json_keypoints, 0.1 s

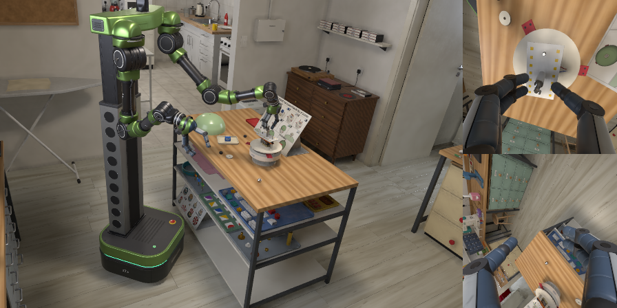R 505 -361 327, 62 -12 -78, -78 -1 -62, 72, tips 0 -45 145, 12 44 147, -12 44 147. L 705 266 225, -9 -12 -99, 58 80 -15, 35, tips 0 27 146, 12 -25 146, -12 -26 146. Base. Camera 1010 -1755 1093, -22 86 -47, 95 29 9
{"right": {"points": [430.7, -347.2, 420.0, 540.9, -361.2, 355.5, 468.8, -361.8, 298.2], "thumb": [0.0, -45.0, 145.1], "index": [11.5, 44.1, 146.6], "middle": [-11.5, 44.4, 146.8]}, "left": {"points": [716.0, 280.0, 343.8, 721.5, 288.0, 221.0, 689.2, 243.7, 229.2], "thumb": [0.0, 26.8, 145.7], "index": [11.5, -25.3, 146.4], "middle": [-11.5, -26.2, 146.3]}, "base": [0.0, 0.0, 0.000]}

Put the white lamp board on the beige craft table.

{"right": {"points": [430.5, -347.4, 420.0, 541.0, -361.4, 355.7, 468.5, -362.0, 297.9], "thumb": [0.0, -45.0, 145.2], "index": [11.5, 44.2, 146.5], "middle": [-11.5, 44.8, 146.8]}, "left": {"points": [715.0, 279.9, 324.6, 721.0, 288.0, 201.8, 688.4, 243.4, 209.9], "index": [11.5, -25.6, 146.4], "middle": [-11.5, -26.8, 146.2]}, "base": [-0.1, -0.1, 0.000]}
